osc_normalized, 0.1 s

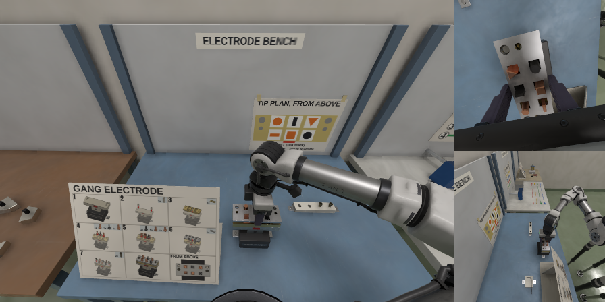R 565 14 145, 0 0 -100, -97 -24 0, 58. Base. Camera 253 23 629, 75 21 -63, 27 -96 0

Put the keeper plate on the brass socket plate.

[-0.003, -0.001, -0.014, 0.000, 0.000, 0.000, 0.13, 0.000, 0.000, 0.000]
